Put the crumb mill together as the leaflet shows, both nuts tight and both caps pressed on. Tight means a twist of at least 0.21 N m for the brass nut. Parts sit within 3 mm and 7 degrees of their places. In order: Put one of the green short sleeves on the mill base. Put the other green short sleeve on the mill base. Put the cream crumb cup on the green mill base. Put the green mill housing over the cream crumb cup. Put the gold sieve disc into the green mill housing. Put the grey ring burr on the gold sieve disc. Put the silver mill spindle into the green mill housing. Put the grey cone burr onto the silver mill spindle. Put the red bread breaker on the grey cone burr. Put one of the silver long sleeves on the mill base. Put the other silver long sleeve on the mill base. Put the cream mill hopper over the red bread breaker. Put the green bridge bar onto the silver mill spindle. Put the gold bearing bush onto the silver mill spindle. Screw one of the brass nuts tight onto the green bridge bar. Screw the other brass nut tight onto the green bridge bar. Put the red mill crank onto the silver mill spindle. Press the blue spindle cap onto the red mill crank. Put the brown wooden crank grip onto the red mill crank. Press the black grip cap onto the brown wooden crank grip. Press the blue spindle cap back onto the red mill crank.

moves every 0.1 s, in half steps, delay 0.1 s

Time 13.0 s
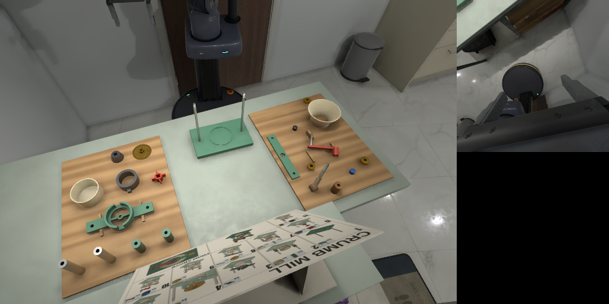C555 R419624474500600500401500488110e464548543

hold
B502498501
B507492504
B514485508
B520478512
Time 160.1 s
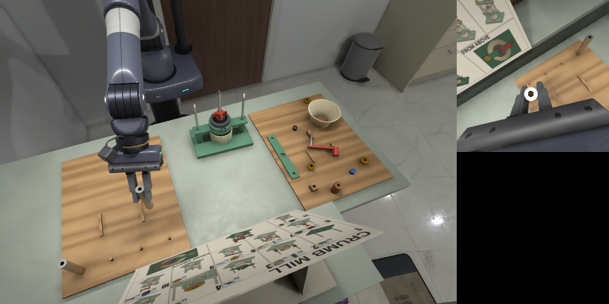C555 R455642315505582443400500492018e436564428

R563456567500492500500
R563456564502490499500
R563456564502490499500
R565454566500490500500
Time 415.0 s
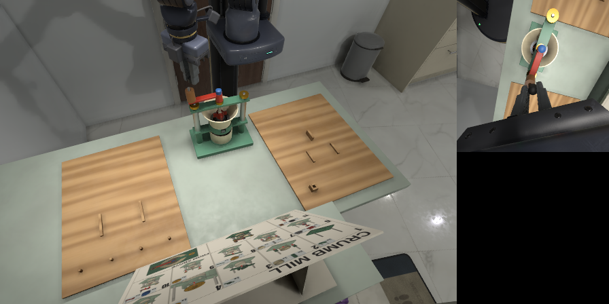C555 R476617387502600502581499441017e501542465

R494516502
R500510503
R501504502
hold
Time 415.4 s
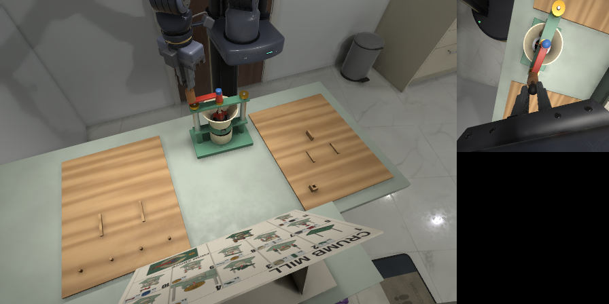C555 R474620387502600503581500442017e499543463

hold
R500498503
hold
hold
hold
R501500502
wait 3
R503500503
R502500506
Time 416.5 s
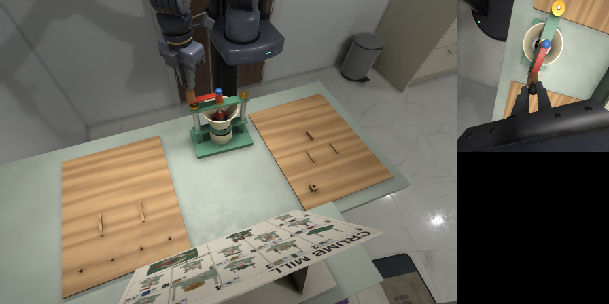C555 R474620387502600503581500442017e499543464

R502500506
R503502503
R501504502
R501506502
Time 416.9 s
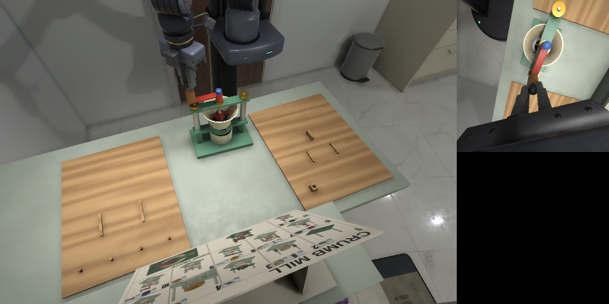C555 R475621387502600503581500442017e500543464

R500506503
R498504501
R498504501
R501504502
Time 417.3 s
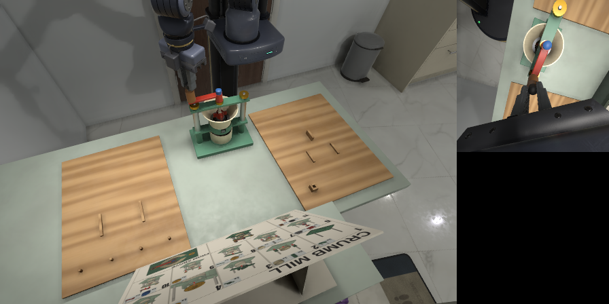C555 R475622387502600503581500442017e499543464

R501504502
R501504502
hold
R501500502
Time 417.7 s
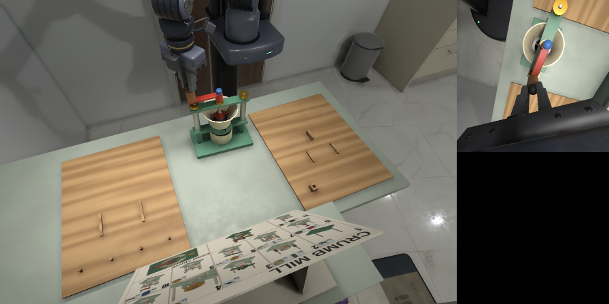C555 R475623387502600503581500442017e499543463

R501500502
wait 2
R500502503
R500504503
hold
